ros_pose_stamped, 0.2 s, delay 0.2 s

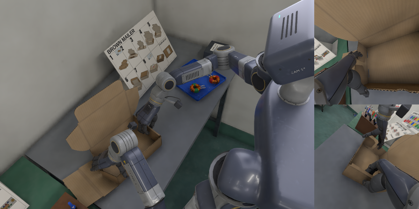R 473 -22 48, 2 6 -100, 32 94 7, 3, tips 14 39 123, 22 57 123, 6 58 123, -11 44 56, -22 41 50. L 491 194 57, -20 2 -98, -97 -16 20, 96, tips -8 -2 122, 22 -130 106, 4 -130 108, -12 -130 104, -31 -125 84. Base. Camera 106 477 922, 35 -56 -75, -88 -47 -6
right_pose: {position: {x: 0.4727, y: -0.0222, z: 0.0477}, orientation: {x: 0.163, y: 0.986, z: 0.032, w: 0.007}}
right_gripper: {position: 0.0031}
right_thumb: {thumb_x: 0.0142, thumb_y: 0.0391, thumb_z: 0.1229}
right_index: {index_x: 0.0221, index_y: 0.0567, index_z: 0.1233}
right_middle: {middle_x: 0.0059, middle_y: 0.0577, middle_z: 0.1228}
right_ring: {ring_x: -0.0107, ring_y: 0.0443, ring_z: 0.0565}
right_little: {little_x: -0.0220, little_y: 0.0414, little_z: 0.0504}
left_pose: {position: {x: 0.4909, y: 0.1936, z: 0.0566}, orientation: {x: 0.758, y: -0.644, z: -0.084, w: 0.060}}
left_gripper: {position: 0.0960}
left_thumb: {thumb_x: -0.0077, thumb_y: -0.0022, thumb_z: 0.1217}
left_index: {index_x: 0.0217, index_y: -0.1298, index_z: 0.1065}
left_middle: {middle_x: 0.0039, middle_y: -0.1300, middle_z: 0.1083}
left_ring: {ring_x: -0.0121, ring_y: -0.1305, ring_z: 0.1044}
left_little: {little_x: -0.0309, little_y: -0.1249, little_z: 0.0836}
base: {forward: 0.0000, left: 0.0000, turn_left: 0.000}

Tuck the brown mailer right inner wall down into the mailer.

right_pose: {position: {x: 0.4710, y: -0.0241, z: 0.0480}, orientation: {x: 0.170, y: 0.983, z: 0.072, w: 0.008}}
right_gripper: {position: 0.0000}
right_thumb: {thumb_x: 0.0204, thumb_y: 0.0740, thumb_z: 0.1034}
right_index: {index_x: 0.0204, index_y: 0.0432, index_z: 0.1174}
right_middle: {middle_x: 0.0050, middle_y: 0.0441, middle_z: 0.1160}
right_ring: {ring_x: -0.0106, ring_y: 0.0434, ring_z: 0.0562}
right_little: {little_x: -0.0212, little_y: 0.0406, little_z: 0.0512}
left_pose: {position: {x: 0.4918, y: 0.1942, z: 0.0554}, orientation: {x: 0.761, y: -0.641, z: -0.084, w: 0.061}}
left_thumb: {thumb_x: -0.0056, thumb_y: -0.0077, thumb_z: 0.1237}
left_index: {index_x: 0.0157, index_y: -0.1311, index_z: 0.1050}
left_middle: {middle_x: 0.0066, middle_y: -0.1246, middle_z: 0.1108}
left_ring: {ring_x: -0.0122, ring_y: -0.1303, ring_z: 0.1048}
left_little: {little_x: -0.0308, little_y: -0.1250, little_z: 0.0835}
base: {forward: 0.0000, left: 0.0001, turn_left: 0.000}
